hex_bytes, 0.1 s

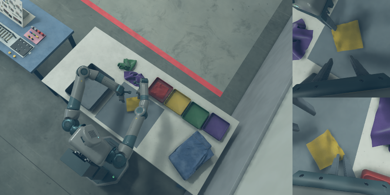R 35 2155 782, -15 96 -24, 52 28 81, 15. L -122 2083 746, 8 99 6, 6 5 -100, 70. Base. Camera 2976, 5 94 34, 100 -5 0

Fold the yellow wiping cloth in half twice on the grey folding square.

7F681C7F27B68107F4D5680080080080080080073D800800800
